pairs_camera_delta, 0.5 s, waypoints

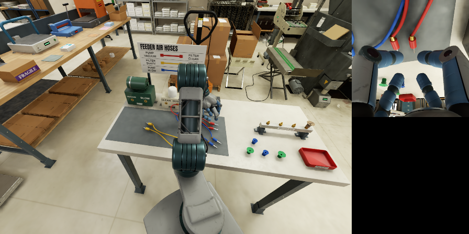R 228 -6 870, 43 75 51, 86 -51 4, 39, tips 0 -29 158, 29 0 158, 0 29 157, -29 0 158. Base. Head -27 46. Camera 706, 0 -69 -72

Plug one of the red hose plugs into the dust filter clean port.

position x=+9 y=+31 z=+36 rotation rx=-4.6 ry=+4.6 rz=-12.7 grip=-1 thumb thumb_x=+0 thumb_y=+0 thumb_z=+0 index index_x=+0 index_y=+0 index_z=+0 middle middle_x=+0 middle_y=+0 middle_z=+0 ring ring_x=+0 ring_y=+0 ring_z=+0
